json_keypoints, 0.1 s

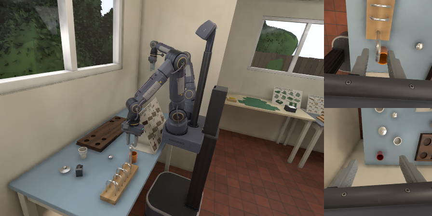R 500 -319 462, 0 0 -100, -18 98 0, 77. L 214 484 187, 0 0 -100, 100 8 0, 33. Base. Camera -175 1153 721, 31 -87 -37, -92 -38 11
{"right": {"points": [499.5, -319.2, 582.1, 508.7, -366.7, 462.1, 491.3, -271.3, 462.2]}, "left": {"points": [214.3, 483.8, 306.9, 240.4, 486.1, 186.8, 187.6, 481.8, 186.9]}, "base": [0.0, 0.0, 0.000]}

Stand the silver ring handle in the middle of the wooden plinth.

{"right": {"points": [499.1, -319.2, 582.3, 508.3, -366.8, 462.3, 490.9, -271.2, 462.4]}, "left": {"points": [214.2, 484.8, 283.3, 240.4, 487.2, 163.3, 187.6, 483.1, 163.4]}, "base": [0.0, -0.1, 0.000]}
